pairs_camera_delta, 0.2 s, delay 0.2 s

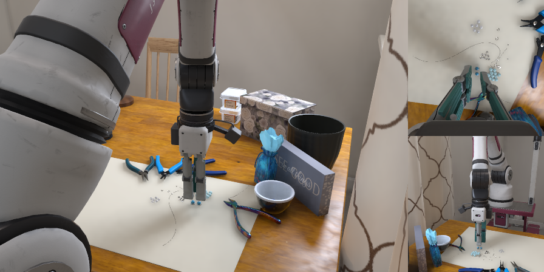R -16 106 767, -1 91 40, 18 -40 90, 17. Camera 447, 2 -92 -40

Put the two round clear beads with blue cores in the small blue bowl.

position x=+1 y=+6 z=+3 rotation rx=+0.0 ry=-0.4 rz=-0.1
